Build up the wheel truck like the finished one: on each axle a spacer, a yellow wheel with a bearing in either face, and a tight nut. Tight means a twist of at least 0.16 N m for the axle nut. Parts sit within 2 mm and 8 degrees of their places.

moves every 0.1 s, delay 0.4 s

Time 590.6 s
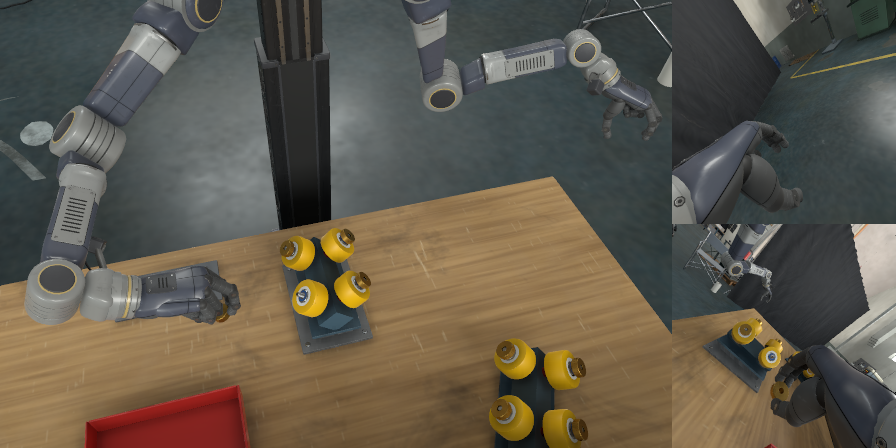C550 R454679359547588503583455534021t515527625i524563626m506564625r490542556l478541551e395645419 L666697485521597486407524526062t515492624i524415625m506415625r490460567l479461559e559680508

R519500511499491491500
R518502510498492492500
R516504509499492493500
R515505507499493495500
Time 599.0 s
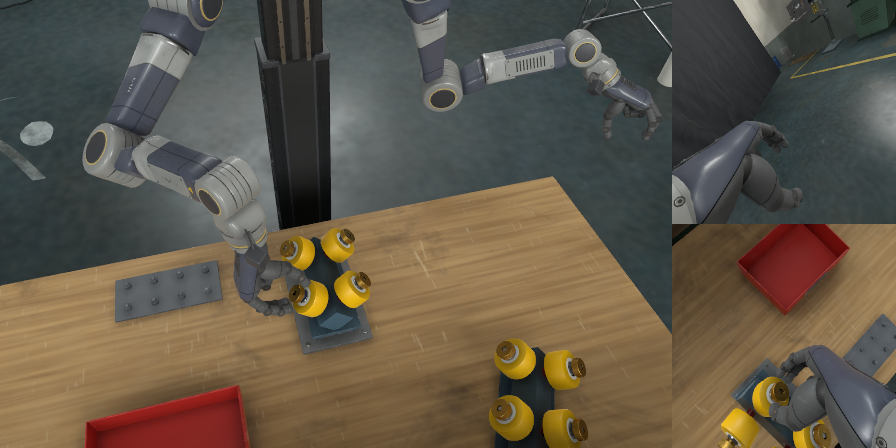C550 R481685370568572515437568462038t514520625i524573626m506573626r490542560l479540555e405654420 L666697485521597486407524526062t515492624i524415625m506415625r490460567l479461559e559680507

R500499502484483496500l500500502
R499499502477476495500r500500501
R499499502472470493500r500499501e479514533
R500499501468466492500l501500501
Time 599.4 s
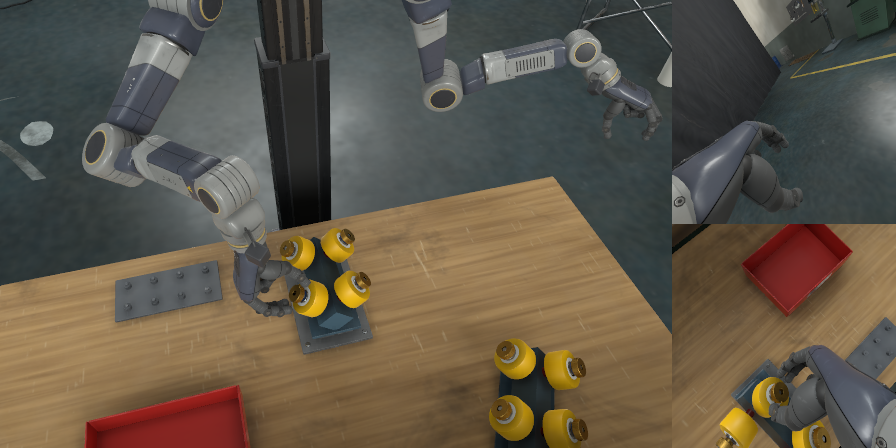C550 R481685370568572515441566453038t515520625i524573626m506574626r490541564l478539557e404655422 L666697485521597486407524526062t515492624i524415625m506415625r490460567l479461559e559680507

R499499501467466492500r500499501l501500501
R499499501468467493500e481504530
R499500501472471493500
R498500501477475494500
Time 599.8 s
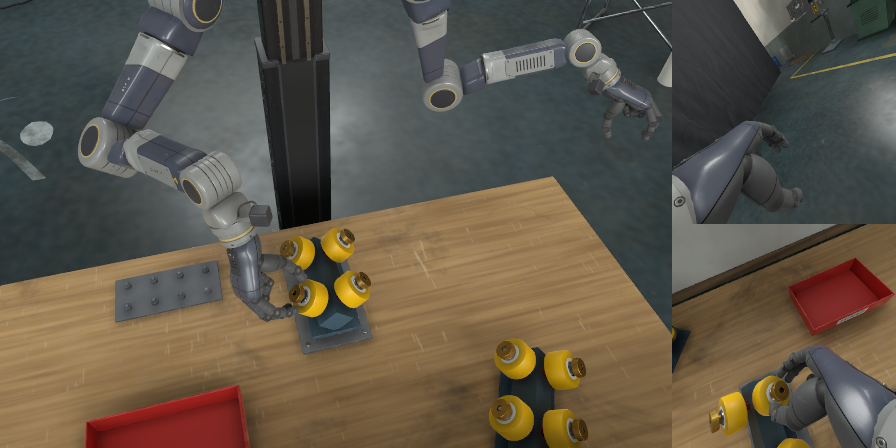C550 R481685370568571516478541412038t515520625i524573626m506574626r490541565l478539559e395661436 L666697485521597486407524526062t515492624i524415625m506415625r490460567l479461559e559680508

R499500501478477494500
R498500501478478494500
R499500501478478495500
R500499501478477495500m500499500
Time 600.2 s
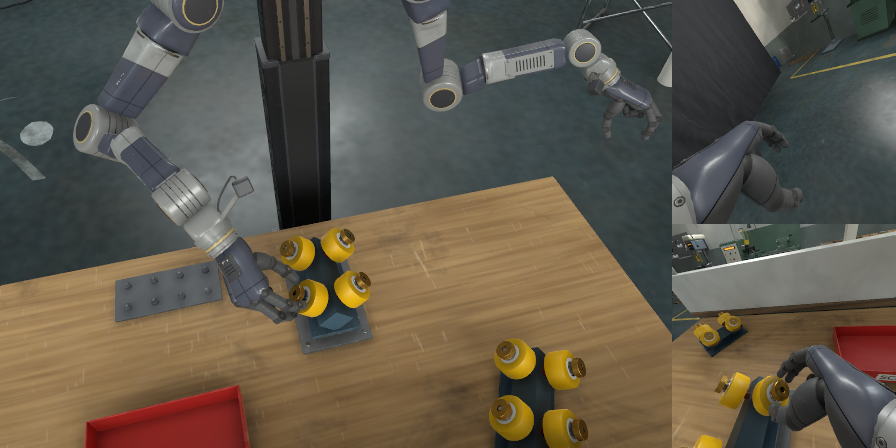C550 R481685371568571517523500403038t515520625i524573626m506574626r490540566l479539559e389662446 L666697485521597486407524526062t515492624i524415625m506415625r490460567l479461559e559680507

R500500501475474494500e527516494
R500501501471470493500
R500501502469467492500
R499500501467466492500
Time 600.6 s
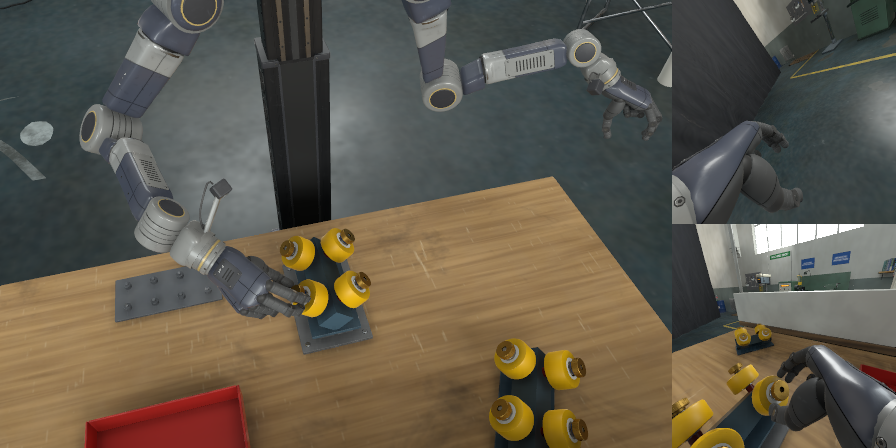C550 R481685370568571516553468421038t515520625i524573626m506574626r490540566l479539559e392666447 L666697485521597486407524526062t515492624i524415625m506415625r490460567l479461559e559680507

R499499500466465492500
R499499500466464491500
R500500501468467492500e520469454
R500500501472471493500
